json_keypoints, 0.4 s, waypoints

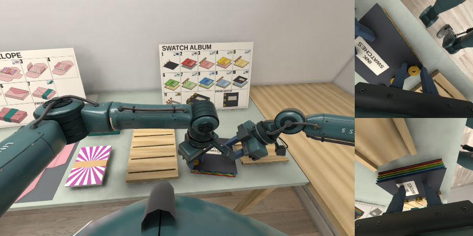R 375 -202 44, 11 57 -81, -98 18 -1, 40. L 347 -87 44, 0 0 -100, -52 85 0, 32. Base. Head -5 45. Camera 110 -7 491, 70 -6 -71, -8 -100 0
{"right": {"points": [361.6, -270.6, 141.5, 404.7, -207.5, 44.1, 345.4, -196.4, 43.8]}, "left": {"points": [346.6, -87.0, 163.5, 333.3, -64.5, 43.6, 360.4, -108.7, 43.5]}, "base": [0.0, 0.0, 0.000], "head": [-0.085, 0.786]}

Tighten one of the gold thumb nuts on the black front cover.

{"right": {"points": [361.4, -270.5, 137.2, 404.4, -208.0, 39.5, 345.2, -197.0, 39.0]}, "left": {"points": [346.3, -87.4, 163.5, 338.0, -81.9, 43.5, 355.6, -91.3, 43.5]}, "base": [0.3, 0.3, 0.000], "head": [-0.084, 0.786]}
